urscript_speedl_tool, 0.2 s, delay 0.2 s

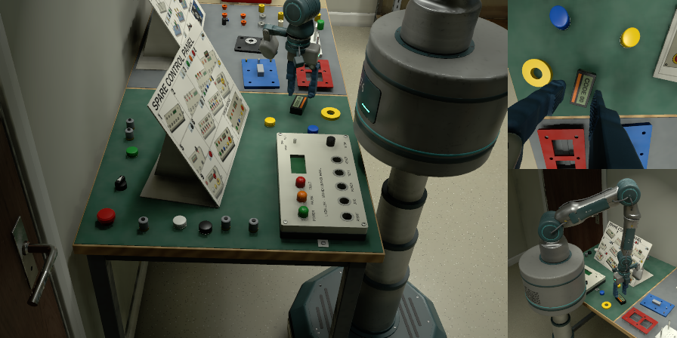R 149 854 1384, 0 100 -1, -95 0 31, 44. Base. Camera 911, 3 64 77, 100 -4 0

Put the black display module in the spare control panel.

speedl(in_tool([0.000, 0.000, 0.000, 0.00, 0.00, 0.00]), a=5)
rq_move(130)
set_base([0.000, 0.000, 0.00])
